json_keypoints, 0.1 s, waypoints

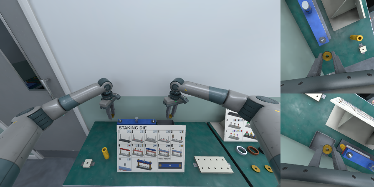R 656 -226 1019, -1 0 -100, -31 95 0, 33. L 661 206 1017, 0 0 -100, -96 28 0, 33. Base. Camera 147 -1 1552, 84 -1 -55, -1 -100 0
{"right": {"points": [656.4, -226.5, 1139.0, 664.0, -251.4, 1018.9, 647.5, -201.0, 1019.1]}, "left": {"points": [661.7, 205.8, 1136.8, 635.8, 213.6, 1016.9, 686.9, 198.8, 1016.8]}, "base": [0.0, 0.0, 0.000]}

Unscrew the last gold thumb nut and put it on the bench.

{"right": {"points": [655.0, -286.3, 1139.0, 660.4, -309.2, 1019.0, 650.0, -263.3, 1019.0]}, "left": {"points": [661.7, 230.7, 1136.8, 641.1, 242.6, 1016.9, 682.1, 219.8, 1016.8]}, "base": [0.6, 0.2, 0.000]}
